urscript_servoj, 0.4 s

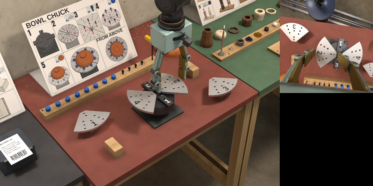R joints -27 35 123 0 22 18, 588 287 117, 0 0 -100, -16 99 0, 105. Torso joints 155. Camera -531 977 1192, 67 -34 -65, -47 -88 -3
servoj([-0.4745, 0.6024, 2.1470, 0.0007, 0.3907, 0.3097])
rq_move(103)
set_torso([0.155])

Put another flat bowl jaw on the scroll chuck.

servoj([-0.5125, 0.6191, 2.0390, 0.0776, 0.5432, 0.5104])
rq_move(90)
